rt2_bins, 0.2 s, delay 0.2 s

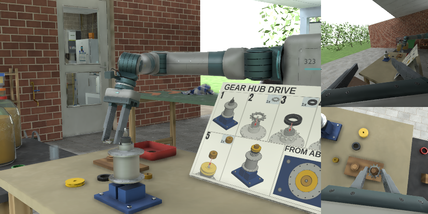R 483 -594 81, 34 -7 -94, -20 -98 0, 51. L 652 355 302, 35 -93 -10, -93 -35 4, 128. Base. Camera 1398 176 333, -84 -53 -12, -53 85 -1

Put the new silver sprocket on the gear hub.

0 136 136 161 127 129 122 174 128 128 128 128 128 128 0 128 128 128
